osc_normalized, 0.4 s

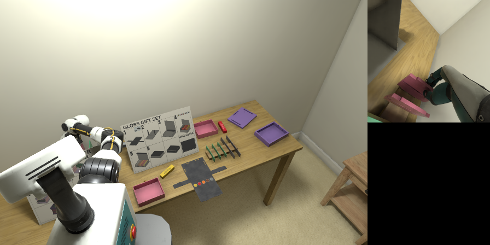R 406 -655 908, 5 -14 -99, 95 30 0, 3, tips 15 38 124, 24 56 126, 6 56 125, -10 41 58, -22 41 53. Base. Camera -267 245 1981, 2 -72 -69, -100 -1 -2

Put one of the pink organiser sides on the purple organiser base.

[0.000, 0.003, 0.068, 0.000, 0.000, 0.000, 1.00, 0.000, 0.000, 0.000, 0.000, 0.000, 0.000, 0.000, 0.000, 0.000, 0.000, 0.005, -0.009, -0.002, 0.006, -0.011, 0.000, 0.000, 0.000]
